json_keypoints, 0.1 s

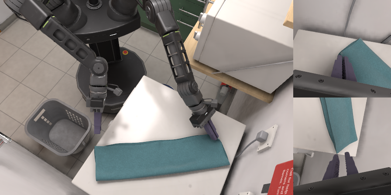R 707 -106 940, 68 -27 -68, 68 -10 72, 18. L 847 374 874, 69 35 -64, 54 -83 12, 4. Camera 1028 4 1810, -42 13 -90, 27 96 1
{"right": {"points": [625.1, -74.3, 1021.8, 694.0, -104.2, 926.3, 719.9, -108.1, 953.7]}, "left": {"points": [764.7, 332.2, 950.6, 853.7, 364.2, 875.8, 840.7, 384.4, 872.8]}}

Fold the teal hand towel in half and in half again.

{"right": {"points": [625.4, -74.5, 1021.9, 694.1, -104.4, 926.2, 720.1, -108.3, 953.6]}, "left": {"points": [764.9, 332.3, 953.3, 852.8, 366.0, 878.3, 842.0, 382.7, 875.8]}}
